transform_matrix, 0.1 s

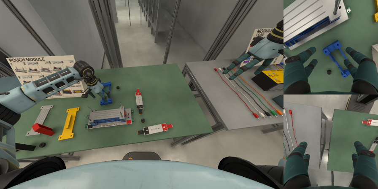R 449 -440 340, 0 0 -100, -25 97 0, 112, tips 19 -66 131, 19 66 131, -19 66 131, -19 -66 131. L 475 265 108, 0 -1 -100, 35 94 -1, 72, tips 19 44 131, 19 -44 131, -19 -44 131, -19 44 131. Base. Head 0 54. Camera 126 -1 620, 58 0 -81, 0 -100 0
right matrix: -0.969 -0.248 0.001 0.449 -0.248 0.969 -0.002 -0.440 -0.001 -0.002 -1.000 0.340; gripper: 0.112; thumb: 0.019 -0.066 0.131; index: 0.019 0.066 0.131; middle: -0.019 0.066 0.131; ring: -0.019 -0.066 0.131
left matrix: -0.938 0.347 0.003 0.475 0.347 0.938 -0.009 0.265 -0.006 -0.007 -1.000 0.108; gripper: 0.072; thumb: 0.019 0.044 0.131; index: 0.019 -0.044 0.131; middle: -0.019 -0.044 0.131; ring: -0.019 0.044 0.131
base: 0.000 0.000 0.000
head: 0.002 0.950

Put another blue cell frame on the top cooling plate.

right matrix: -0.969 -0.248 0.001 0.449 -0.248 0.969 -0.002 -0.440 0.000 -0.002 -1.000 0.340
left matrix: -0.998 0.057 0.003 0.506 0.057 0.998 0.001 0.271 -0.003 0.001 -1.000 0.096; gripper: 0.073; thumb: 0.019 0.045 0.131; index: 0.019 -0.045 0.131
